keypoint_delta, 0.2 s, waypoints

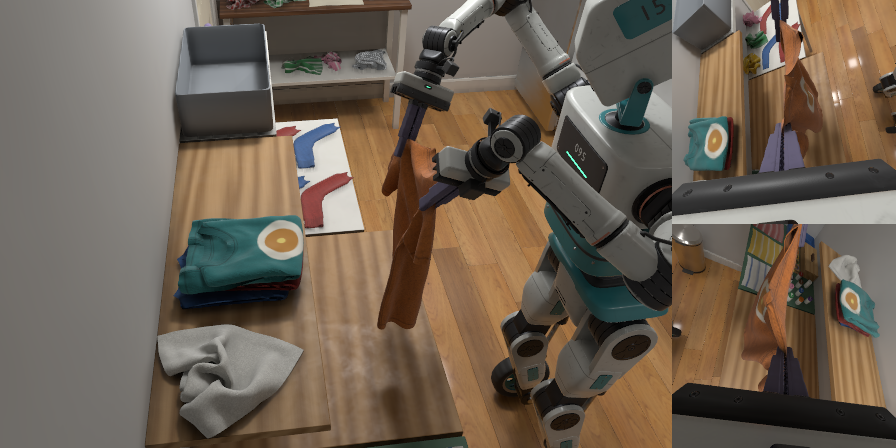R 148 793 1148, -32 76 -57, -91 -40 -3, 3. L 177 752 918, -41 83 39, 91 38 14, 3. Base. Camera 2006, 0 66 75, 100 0 0

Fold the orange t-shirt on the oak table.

R494478510496509513505512512 L503508502491497495499500497 B500500500
